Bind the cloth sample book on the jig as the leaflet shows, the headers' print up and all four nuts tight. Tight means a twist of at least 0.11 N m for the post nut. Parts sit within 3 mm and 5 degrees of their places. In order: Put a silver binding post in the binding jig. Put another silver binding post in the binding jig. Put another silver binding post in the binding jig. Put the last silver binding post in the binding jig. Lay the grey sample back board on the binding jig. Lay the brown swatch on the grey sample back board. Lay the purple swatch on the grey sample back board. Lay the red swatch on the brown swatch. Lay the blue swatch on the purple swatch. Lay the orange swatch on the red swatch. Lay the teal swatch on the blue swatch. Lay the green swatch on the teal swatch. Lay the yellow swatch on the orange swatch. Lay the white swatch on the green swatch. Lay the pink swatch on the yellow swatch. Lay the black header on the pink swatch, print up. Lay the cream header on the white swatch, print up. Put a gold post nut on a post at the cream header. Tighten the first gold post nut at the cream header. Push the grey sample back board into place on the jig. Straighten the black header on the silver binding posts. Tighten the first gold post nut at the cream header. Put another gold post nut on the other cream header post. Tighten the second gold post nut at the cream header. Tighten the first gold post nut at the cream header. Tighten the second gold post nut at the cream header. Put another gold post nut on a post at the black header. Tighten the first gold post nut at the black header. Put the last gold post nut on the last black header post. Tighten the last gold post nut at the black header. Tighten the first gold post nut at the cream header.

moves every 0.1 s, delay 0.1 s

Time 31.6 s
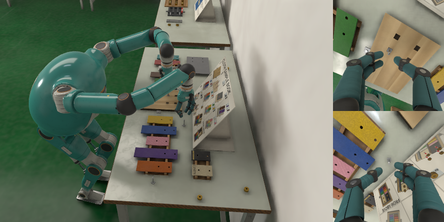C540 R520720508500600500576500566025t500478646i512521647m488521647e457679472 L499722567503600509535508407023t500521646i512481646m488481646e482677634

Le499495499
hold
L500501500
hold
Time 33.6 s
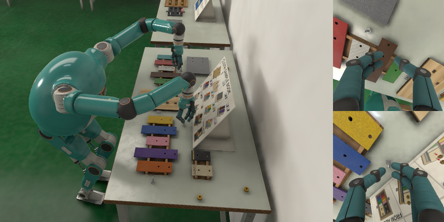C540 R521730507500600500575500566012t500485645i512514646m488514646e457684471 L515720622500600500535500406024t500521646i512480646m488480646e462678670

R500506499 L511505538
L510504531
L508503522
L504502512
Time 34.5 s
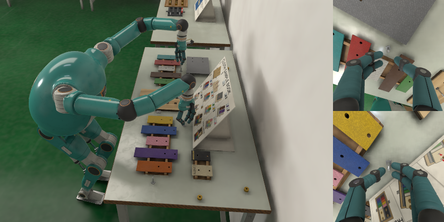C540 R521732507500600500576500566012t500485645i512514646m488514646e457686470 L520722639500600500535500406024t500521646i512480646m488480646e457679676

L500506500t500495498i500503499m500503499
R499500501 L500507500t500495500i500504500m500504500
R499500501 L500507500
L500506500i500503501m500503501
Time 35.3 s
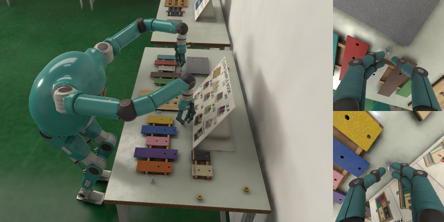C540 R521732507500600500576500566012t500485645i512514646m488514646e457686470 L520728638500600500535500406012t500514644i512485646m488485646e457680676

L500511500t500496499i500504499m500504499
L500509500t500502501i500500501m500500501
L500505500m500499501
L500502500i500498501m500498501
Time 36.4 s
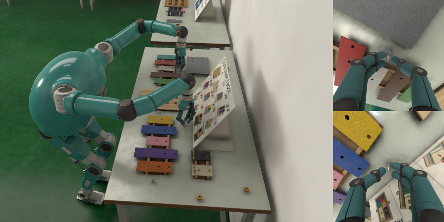C540 R521733507500600500576500566009t500486645i512513646m488513646e457686470 L520732638500600500535500406009t500513646i512488647m488488647e456682677

Rt500504500i500496500m500496500 Lt500495500i500505500m500506500
Rt500504500i500496500m500496500 Lt500495500i500505500m500505500
Rt500504500i500496500m500496500 Lt500495500i500505500m500505500
Rt500504500i500495500m500496500 Lt500497499i500502499m500501499
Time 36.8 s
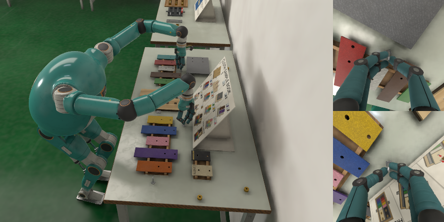C540 R521732507500600500576500566000t500491645i512509647m488508646e457686470 L520732638500600500535500406000t500508646i512492647m488494647e456682677

Rt500501499i500499499m500500499 Lt500497497i500503497m500501498
Rt500503498i500497498m500499499 Lt500495497i500506497m500503498
Lt500494498i500507498m500504499
Rt500504499i500496499m500498500 Lt500495499
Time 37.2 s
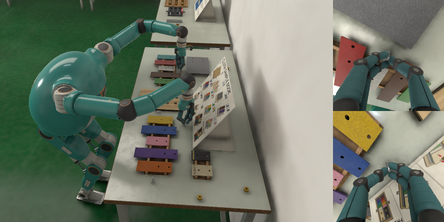C540 R521732507500600500576500566000t500492645i512508646m488506646e457686470 L520732638500600500535500406000t500507645i512492646m488496645e456682677

hold
hold
Ri500495498
hold
hold
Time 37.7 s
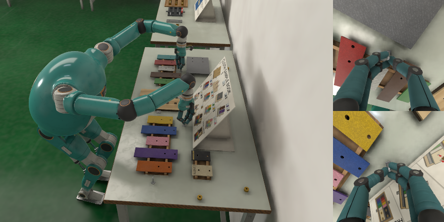C540 R521732507500600500576500566000t500493645i512508647m488505646e457686470 L520732638500600500535500406000t500507646i512493647m488497646e456682677

hold
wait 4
R500498500 L500498500
R500495500 L500495500
R500493500 L500493500
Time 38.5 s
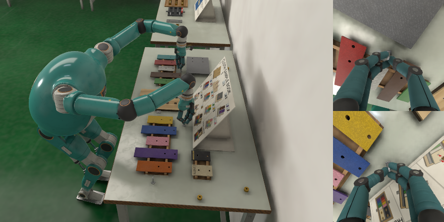C540 R521732507500600500576500566000t500493645i512508647m488505646e457685470 L520732638500600500535500406000t500507646i512492647m488497646e456682677

R500492500 L499491500
R499489500 L499485496
R496485501 L499480492
R495484501 L498486487500501500500
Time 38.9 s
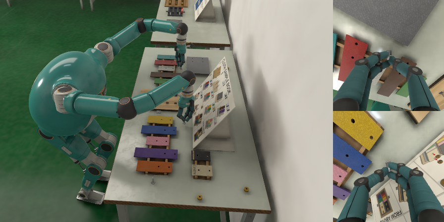C540 R521727507500600500575500566000t500493645i512508647m488505646e457684471 L520726637500600500535500406000t500507646i512492647m488497646e457681676

R496485501 L498495483500504500500e506496493
R497491501 L497500475500506501500e508497491
L496499468500507500500
L496498465500508500500
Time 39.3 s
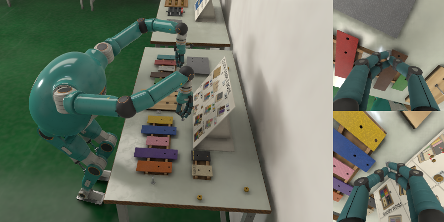C540 R519722508500600500576500566000t500493645i512508647m488505646e456682471 L519724628500600500529500404000t500507646i512492647m488497646e459679673

L496499465500508500500
L496500465500508500500
L495500466500508500500
L495499465500508500500
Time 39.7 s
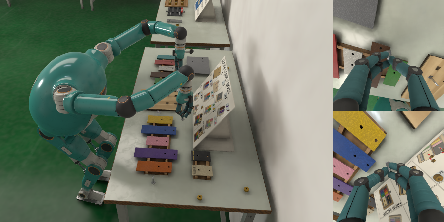C540 R519722508500600500576500566000t500493645i512508647m488505646e456681471 L517723613500600500517500401000t500507646i512492647m488497646e466679667

L496499465499508500500
L496499465499508500500
L496500467500508500500e513497479
L497500472500507500500
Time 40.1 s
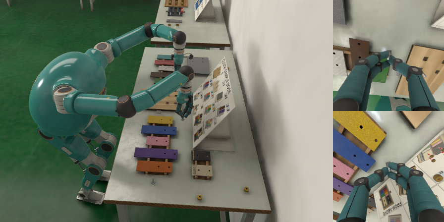C540 R519722508500600500576500566000t500493645i512508647m488505646e456681471 L515723597500600500505500400000t500507646i512492647m488497646e472680659

L498500480500505500500
L499501490
L500500497
hold
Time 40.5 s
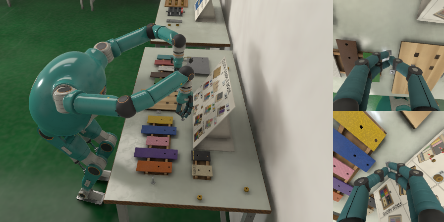C540 R519723508500600500576500566000t500493645i512508647m488505646e456681471 L514723590500600500499500400000t500507646i512492647m488497646e475679652

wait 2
L499500494500502500500
L498501486501504499500
L497502477502505498500
L496504472502506497500
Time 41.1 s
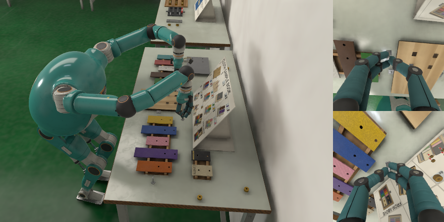C540 R519722508500600500576500566000t500493645i512508647m488505646e456681471 L513723587501600501496501400000t500507646i512492647m488497646e477679650

L495505470502508497500
L495505471502508497500
L496504476501506498500
L497503483501504498500
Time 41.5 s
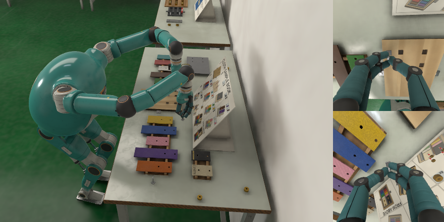C540 R519722508500600500576500566000t500493645i512508647m488505646e456681471 L512725574505600504485505401000t500507646i512492647m488497646e481680640

L498503489
L497504492
L498505495
L499505495
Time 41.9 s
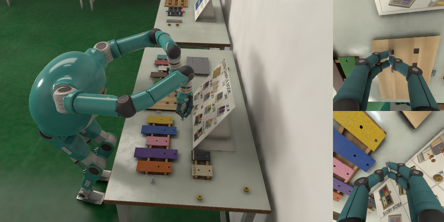C540 R519722508500600500576500566000t500493645i512508647m488505646e456681471 L510727569507600505482506402000t500507646i512493647m488497646e482680636

L499503497
hold
hold
L500500500
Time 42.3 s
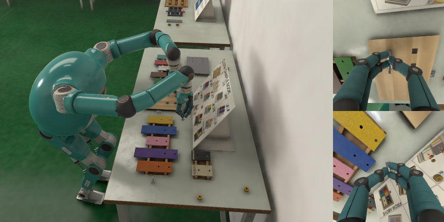C540 R519722508500600500576500566000t500493645i512508647m488505646e456681471 L510728567507600504482506402000t500507646i512493647m488497646e482681635

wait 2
L500501500i500507497
L499502500
L499502500
L500502500
hold
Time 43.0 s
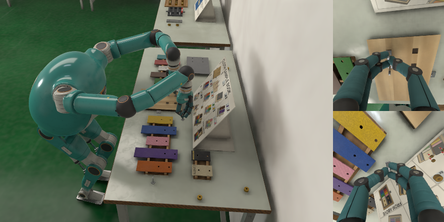C540 R519722508500600500576500566000t500493645i512508647m488505646e456681471 L510729567507600504482506402000t500507646i512493647m488497646e482681635

L500501500e499497501
L500502500
hold
hold
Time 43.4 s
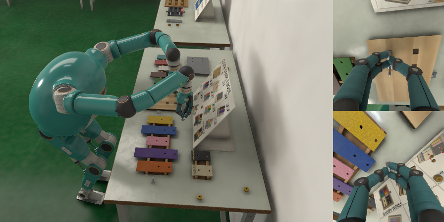C540 R519723508500600500576500566000t500493645i512508647m488505646e456681471 L510730567507600504482506402000t500507646i512493647m488497646e482681635

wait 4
L500501500
hold
hold
Lt500497499i500505498m500501500
Lt500499500i500502500
Lt500501500i500499500m500499500
Lt500502500i500498500m500498500
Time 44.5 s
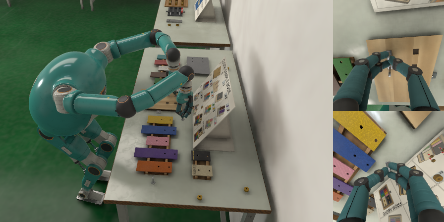C540 R519722508500600500576500566000t500493645i512508647m488505646e456681471 L510730567507600504482506402000t500507646i512492648m488497646e482681635

Lt500503500i500497500m500496500
Lt500505500i500496500m500495500
Lt500509499i500491499m500490500
Lt500507499i500494499m500491500
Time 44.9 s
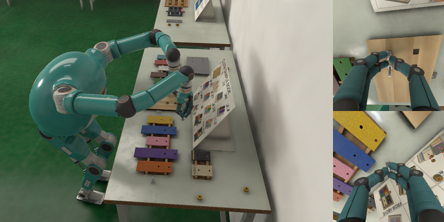C540 R519723508500600500576500566000t500493645i512508647m488505646e456681471 L510730567507600504482506402004t500511646i512489648m488493646e482681635

hold
Li500499500m500496501
hold
hold
L500490500
